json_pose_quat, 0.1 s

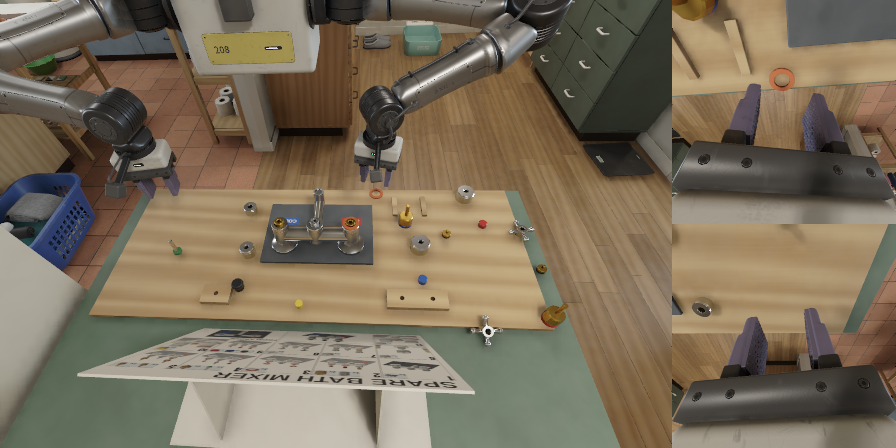R 404 -160 999, 0 0 -100, 17 -99 0, 40. L 308 299 937, -1 -1 -100, -27 -96 1, 45. Base. Camera 889 252 1485, -62 -6 -78, -4 100 -5
{"right": {"position": [0.404, -0.160, 0.999], "rotation": [0.000, 0.996, 0.084, -0.001], "gripper": 0.040}, "left": {"position": [0.308, 0.299, 0.937], "rotation": [0.004, 0.990, -0.138, -0.002], "gripper": 0.045}, "base": [0.000, 0.000, 0.000]}

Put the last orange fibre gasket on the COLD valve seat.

{"left": {"position": [0.301, 0.301, 0.918], "rotation": [0.001, 0.991, -0.133, 0.001]}}
